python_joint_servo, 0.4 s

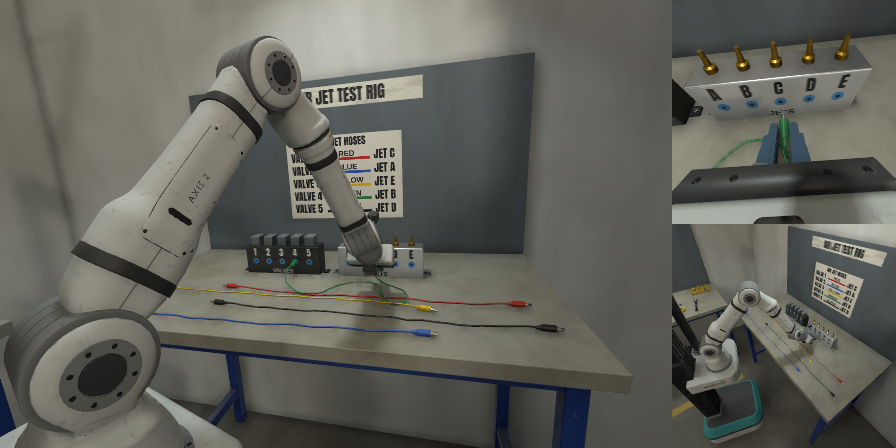R joints 8 36 112 -46 -27 28, 725 -19 56, 78 22 -58, 27 -96 0, 13. Torso joints 430. Base. Camera -58 -398 370, 82 53 -21, 53 -85 -6
arm.servo_j([0.138, 0.632, 1.949, -0.795, -0.473, 0.483])
arm.gripper.move(0.013)
torso.move(0.430)
base.move(0.000, 0.000, 0.000)

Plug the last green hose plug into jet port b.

arm.servo_j([0.043, 0.632, 1.934, -0.758, -0.381, 0.504])
arm.gripper.move(0.000)
